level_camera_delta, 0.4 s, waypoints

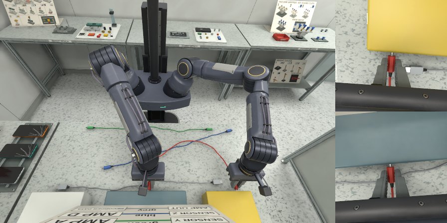R -42 637 151, 0 98 -21, -100 0 -1, 13. L 302 637 154, 0 98 -20, -100 -1 -1, 13. Base. Camera 1490, 4 77 63, 100 -5 0

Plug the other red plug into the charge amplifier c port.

R500499483500500500487 L500499483500500500487 B500500500
